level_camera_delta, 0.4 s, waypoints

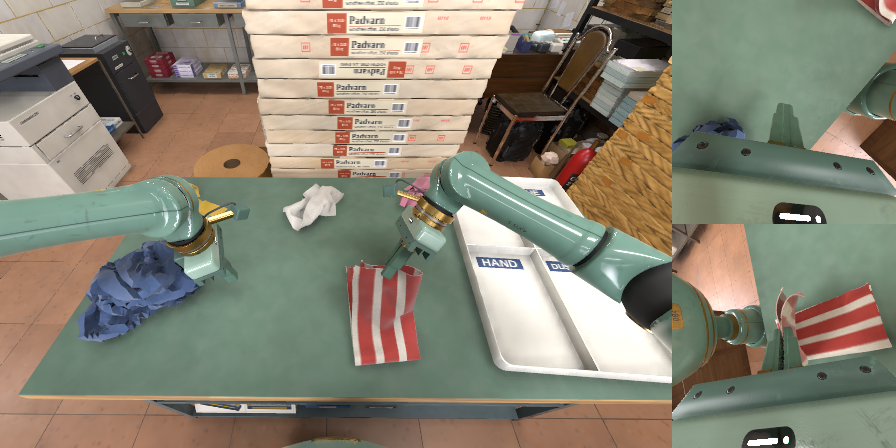R 100 452 288, -50 79 -35, 1 41 91, 3. L -210 474 291, 16 98 6, 33 0 -94, 0. Base. Head 0 48. Camera 1457, 0 74 67, 100 0 0

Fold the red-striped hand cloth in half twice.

R500528538497500500503 B500500500 E500500
